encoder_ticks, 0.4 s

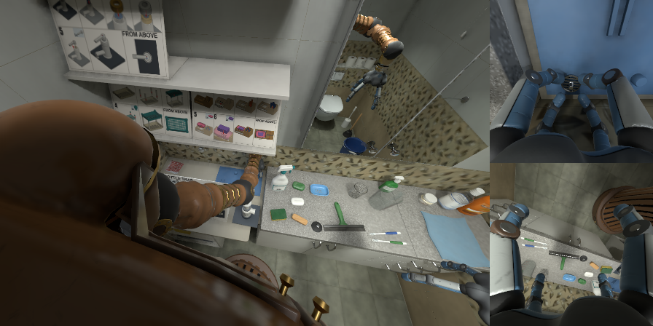R joints 105 76 -99 134 74 -93 -61, 389 -507 478, 0 0 -100, 0 100 0, 195, tips 0 -110 179, 109 0 179, 0 109 179, -109 0 179. L joints -12 31 47 47 -23 -69 -44, 709 344 45, 4 1 -100, -93 38 -3, 44, tips 0 32 178, 32 0 179, 0 -32 179, -33 0 179. Torso joints 687. Base. Head 33 54. Camera 97 36 1122, 49 32 -81, 54 -84 0
3248,2917,920,3569,2889,991,1354,195,0,-110,179,109,0,179,0,109,179,-109,0,179,1909,2404,2579,2584,1783,1263,1544,44,0,32,178,32,0,179,0,-32,179,-33,0,179,687,0,0,2048,2422,2663

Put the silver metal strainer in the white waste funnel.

3248,2917,920,3570,2889,991,1353,195,0,-110,179,109,0,179,0,109,179,-109,0,179,1935,2422,2571,2530,1768,1296,1550,19,0,20,179,19,0,179,0,-18,180,-20,0,179,687,0,0,2048,2422,2663
